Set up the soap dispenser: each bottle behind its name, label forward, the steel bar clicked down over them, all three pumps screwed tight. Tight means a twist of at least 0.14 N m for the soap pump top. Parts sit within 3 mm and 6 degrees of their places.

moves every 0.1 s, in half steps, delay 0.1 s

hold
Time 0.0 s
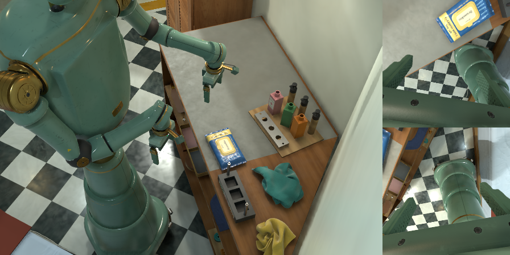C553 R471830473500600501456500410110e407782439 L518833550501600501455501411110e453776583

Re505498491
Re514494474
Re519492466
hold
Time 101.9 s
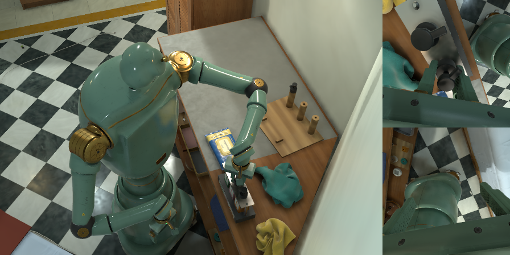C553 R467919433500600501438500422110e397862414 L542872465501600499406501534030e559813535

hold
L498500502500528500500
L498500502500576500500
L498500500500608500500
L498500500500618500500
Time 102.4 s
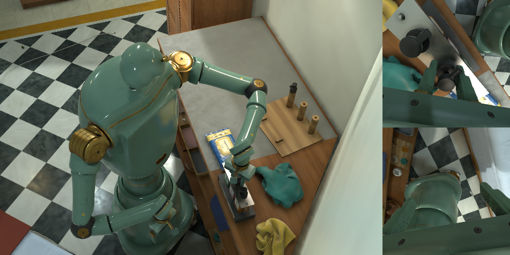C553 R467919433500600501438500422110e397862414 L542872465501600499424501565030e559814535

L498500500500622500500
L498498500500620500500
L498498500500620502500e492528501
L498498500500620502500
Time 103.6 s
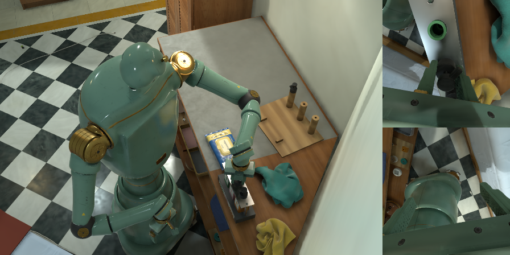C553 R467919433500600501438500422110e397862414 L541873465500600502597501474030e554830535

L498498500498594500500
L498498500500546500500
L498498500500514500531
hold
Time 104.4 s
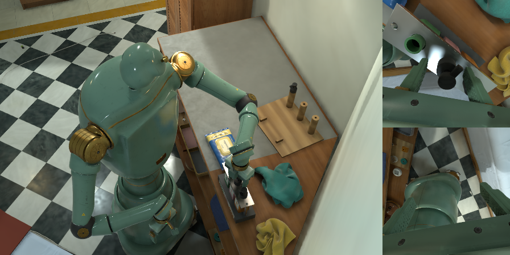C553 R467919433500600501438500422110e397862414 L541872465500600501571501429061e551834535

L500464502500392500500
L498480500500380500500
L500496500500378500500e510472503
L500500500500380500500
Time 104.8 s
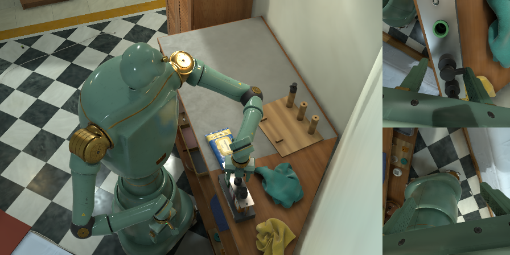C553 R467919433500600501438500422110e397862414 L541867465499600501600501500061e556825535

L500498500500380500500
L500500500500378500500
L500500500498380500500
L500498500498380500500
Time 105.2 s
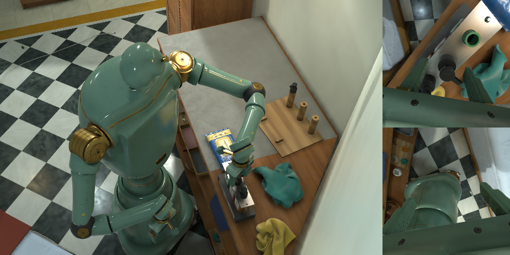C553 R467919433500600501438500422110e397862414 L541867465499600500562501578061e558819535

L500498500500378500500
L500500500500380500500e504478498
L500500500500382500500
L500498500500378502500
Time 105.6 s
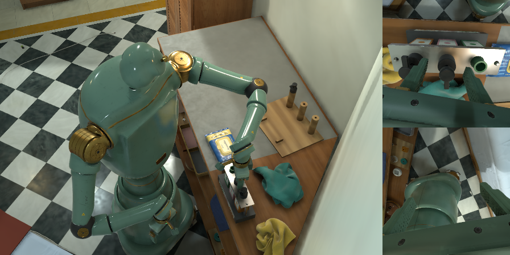C553 R467919433500600501438500422110e397862414 L541868465500600499478501597061e559813535

L500498502500378502500
L498498502500380500500
L498498500500380500500
L498498500500380500500
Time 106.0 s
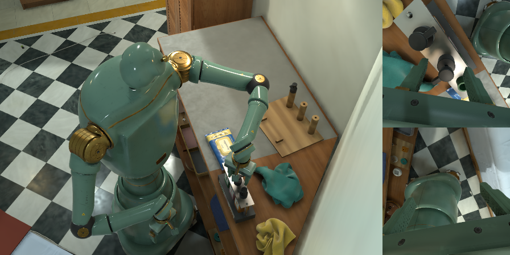C553 R467919433500600501438500422110e397862414 L542867465501600499410501543061e560807535

L500498500500380500500
L500498500500382500500
L500500500500380500500e499480494
L498500500500380500500
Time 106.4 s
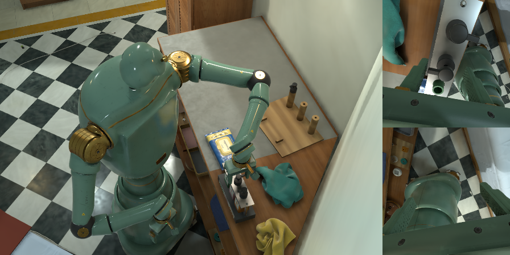C553 R467919433500600501438500422110e397862414 L542867465502600500410502457061e560800534

L498498500500378500500
L498498500498380500500
L500510502498380500494
L500530502500382500500
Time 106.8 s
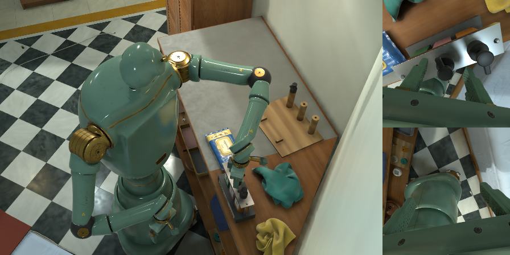C553 R467919433500600501438500422110e397862414 L541868465501600501478501402061e560795533

L500534502500406500500
L498518500500452500500
hold
hold
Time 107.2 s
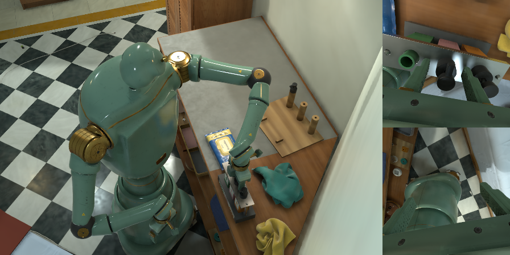C553 R467919433500600501438500422110e397862414 L541873465500600502531501405055e559794531

hold
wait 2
L500500500500500500460
L500500500500500500460
L500500500500500500460
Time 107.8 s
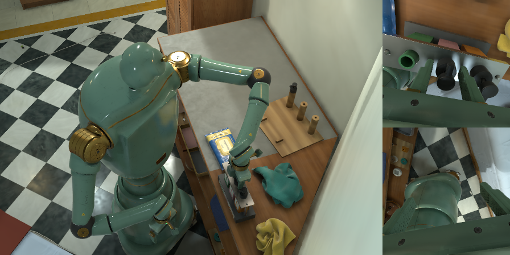C553 R467919433500600501438500422110e397862414 L541873465500600502532501405031e559794531

L500500502500500500490
L500500502500526500490
L498500502500572500490
L498500502500602500500
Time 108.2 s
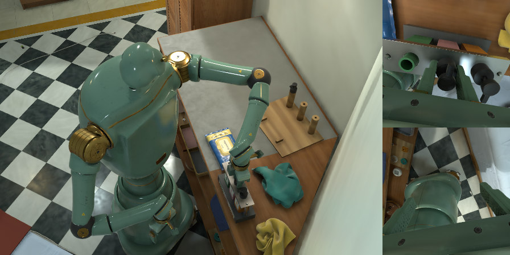C553 R467919433500600501438500422110e397862414 L541873465501600501517501401031e560794531

L500498502500612500500
L500498500500616500500
L500498500500616500500
L502498500500614500500
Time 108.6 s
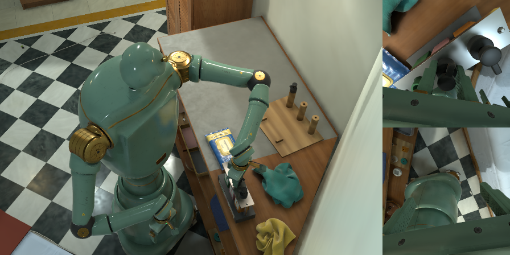C553 R467919433500600501438500422110e397862414 L541873466501600500438501422031e560799533

L502498500500614500500
L502500500500616500500
L502500500500616498500
L502500500500614498500
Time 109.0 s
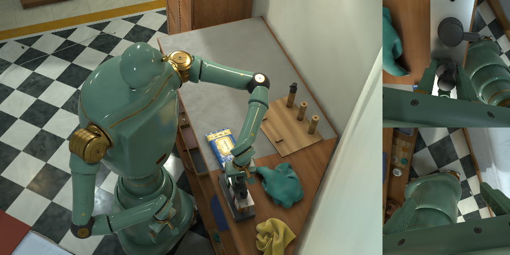C553 R467919433500600501438500422110e397862414 L542873465500600500400500496031e560805534

L500500500500614498500
L500498500500614500500
L500500500498616500500
L500500498498604500500
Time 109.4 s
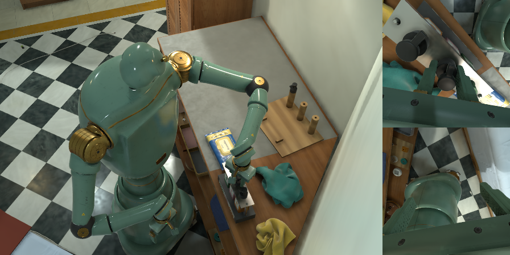C553 R467919433500600501438500422110e397862414 L542873465500600499431500572031e560809535

L500498498498590498500
L500498498500566498500e496522500
L500498498498544498500
L500498500498524500500
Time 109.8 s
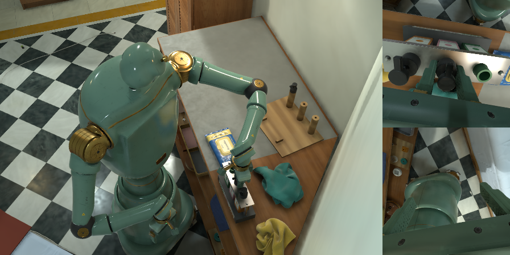C553 R467919433500600501438500422110e397862414 L542873465499600499482501598032e559814535

L500498500500510500500
hold
hold
L500498500500502500521
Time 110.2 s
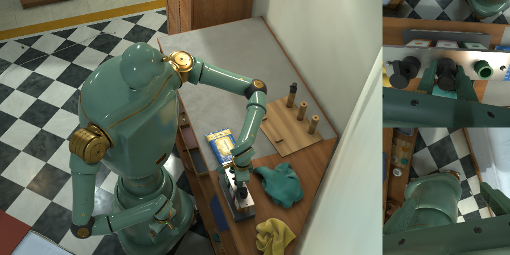C553 R467919433500600501438500422110e397862414 L542873465499600499488501599031e559815535

hold
hold
L498500500
hold
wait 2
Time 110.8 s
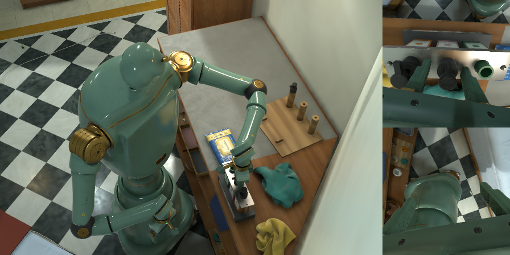C553 R467919433500600501438500422110e397862414 L542873465499600499489501599052e559815535

L500462500
L505426506500496500500
L524424538500472500500
L545444574500444500504
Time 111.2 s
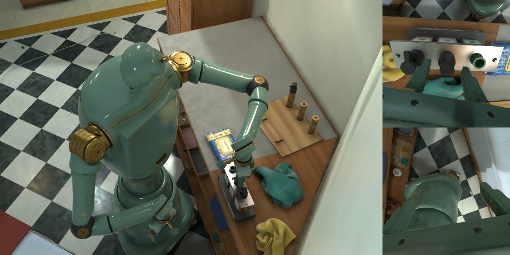C553 R467919433500600501438500422110e397862414 L543863466499600499485501599052e560810536

L561468599500424500500
L566486608500414500500
L564496609502408500500
L562500611502406502500
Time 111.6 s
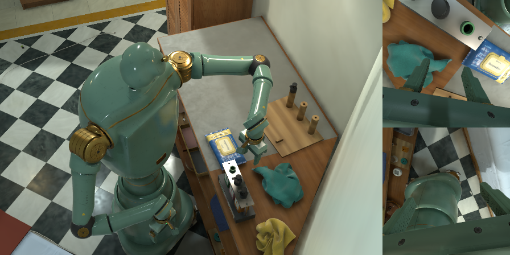C553 R467919433500600501438500422110e397862414 L556857487501600498435502576056e562802556

L563500615500406502500
L565504621502408500500
L563504623502408500503
L559502621502408500500
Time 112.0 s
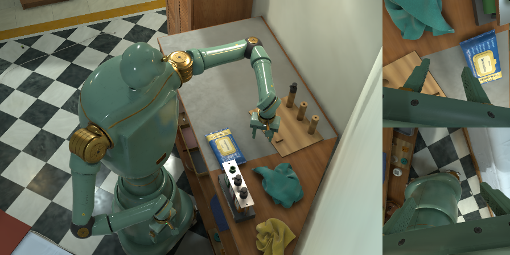C553 R467919433500600501438500422110e397862414 L570858511501600499401501516057e557799580

L561496619502408500496
L563492613502410500497
L563494615500410500500
L563496619500410500500
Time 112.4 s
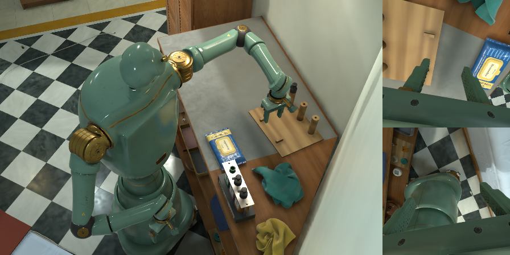C553 R467919433500600501438500422110e397862414 L583857537501600500414501449056e548798598

L559498619502410500500
L559500617502410500500
L563502617502408500500
L569506614502410500505
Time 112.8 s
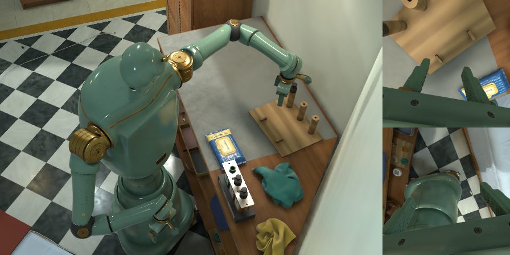C553 R467919433500600501438500422110e397862414 L596857562500600500465500406056e540798607

L570506612502410498500
L570506604502412498497
L556516581502432498500
L537524553502454498500
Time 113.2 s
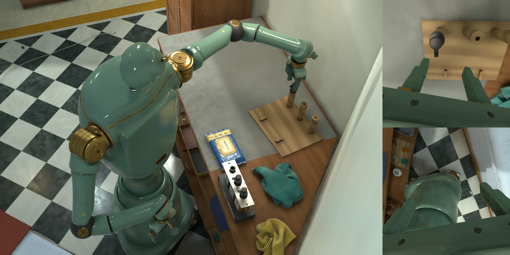C553 R467918433500600501438500422110e397862414 L610859585499600501529501404058e541799606

L520518526502476498500
L507506507
hold
hold
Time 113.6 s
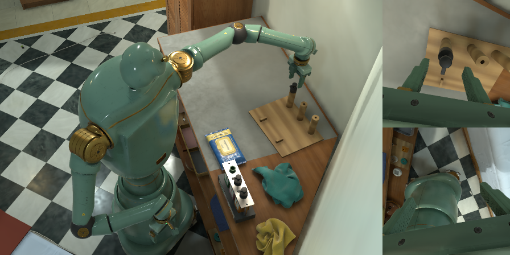C553 R467919433500600501438500422110e397862414 L614862591500600501544501410058e543799603

hold
hold
hold
L500534502
L501568506
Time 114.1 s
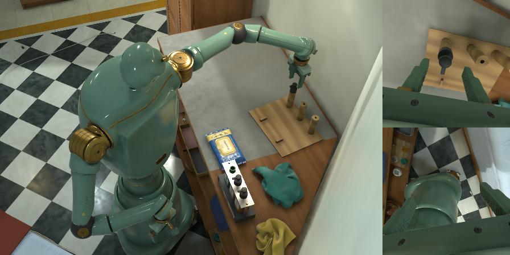C553 R467919433500600501438500422110e397862414 L614862591500600501543501410058e543799603

L500572504
L500554500
L498528498
hold
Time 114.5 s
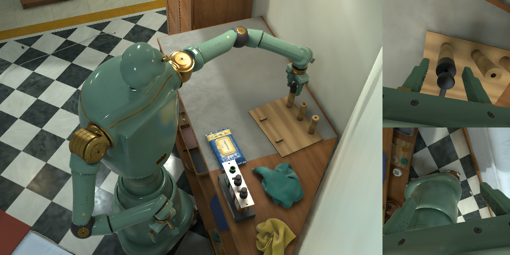C553 R467919433500600501438500422110e397862414 L614876591500600501543501410058e545802601

hold
hold
L500500500500500500460
L500500500500500500460
L500500500500500500460
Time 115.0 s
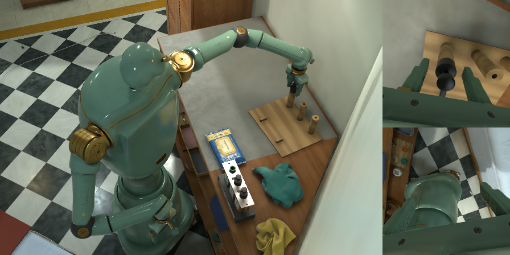C553 R467919433500600501438500422110e397862414 L614877591500600501543501410049e545803601

L500498500500500500490
L498492500500500500490
L498464502500500500490
L498432504
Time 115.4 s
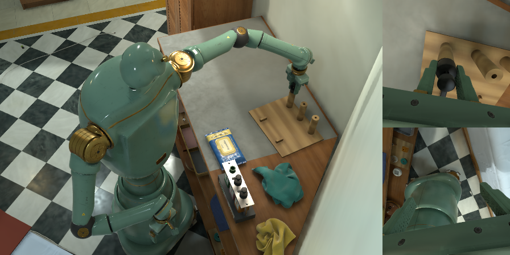C553 R467919433500600501438500422110e397862414 L614876591500600501543501410031e545802601

L498400500
L498384500
L500392500
L500414500
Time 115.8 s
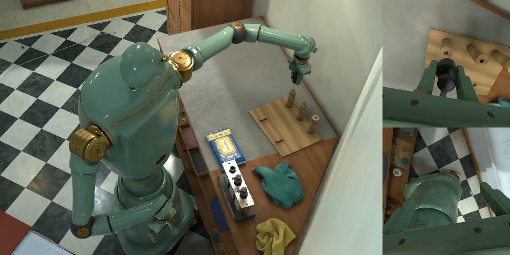C553 R467919433500600501438500422110e397862414 L614857591501600501543501410031e542799604

L500452500
hold
hold
hold
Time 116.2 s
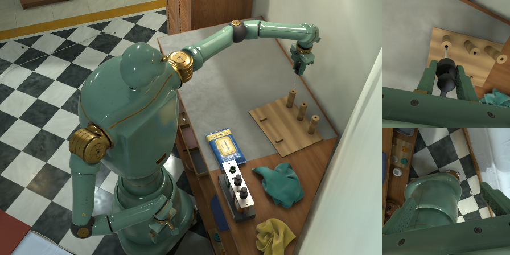C553 R467919433500600501438500422110e397862414 L614845591500600501543501410031e543797603

L475492466
L452486432500502500500
L434484410500504500500
L426486396498504502500
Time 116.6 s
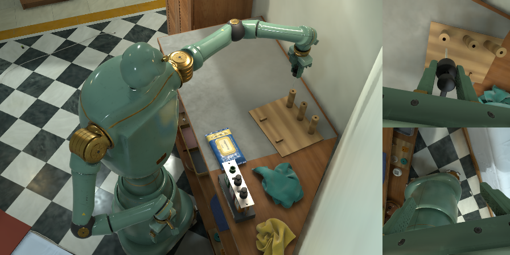C553 R467919433500600500438500422110e397862414 L611844587501600502543501410031e540797606

L422486391498504502500
L422482389498504502500
L417482387498504502500
L415486385498504502500
